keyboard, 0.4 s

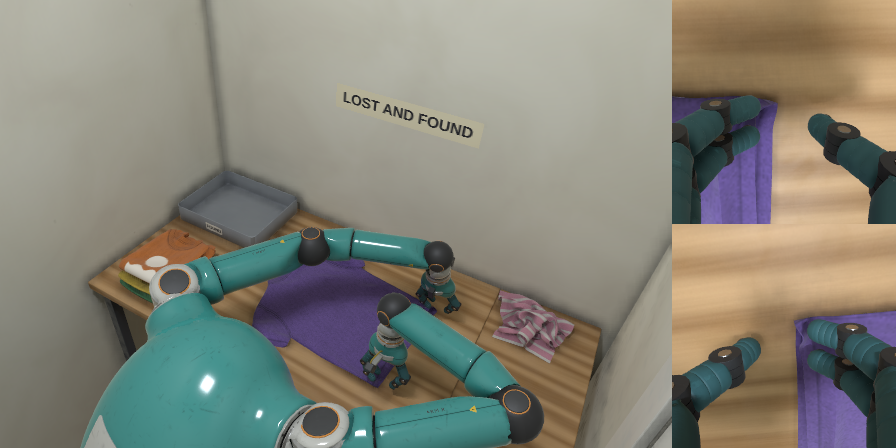R 151 1039 721, 0 100 0, -82 0 58, 31, tips 0 -25 146, 12 24 147, -12 24 147. L 315 1040 955, 20 95 22, 81 -3 -59, 32, tips 0 25 146, 12 -24 146, -12 -24 147. Base. Camera 1885, 2 63 78, 100 -4 0

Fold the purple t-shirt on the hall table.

R> r22 z4 thumb 0 -1 0 L> a1 r22 s2 k2 l1 z4 index 0 -2 0 middle 0 -1 0
